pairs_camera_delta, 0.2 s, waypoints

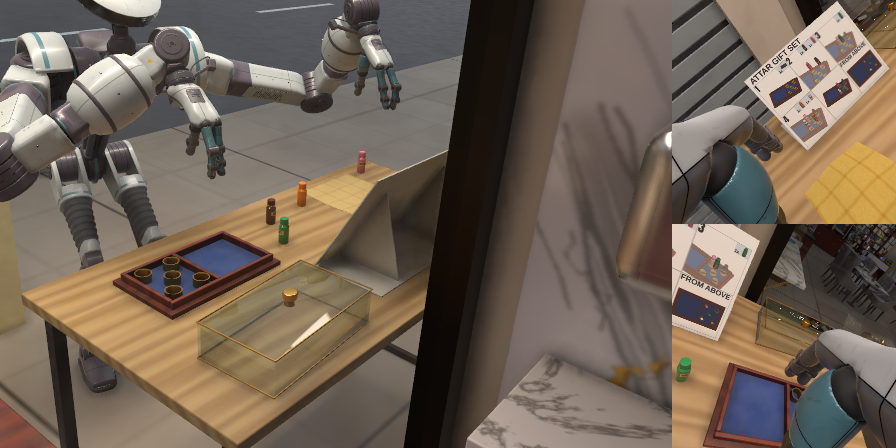R -303 -150 1605, -7 90 43, 57 39 -72, 119, tips 21 -13 152, 30 130 154, 6 130 155. L 106 -364 2005, -7 90 43, -57 -39 72, 119, tips 21 13 152, 30 -130 154, 6 -130 154. Camera 803, 7 -90 -43

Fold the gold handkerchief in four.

noop
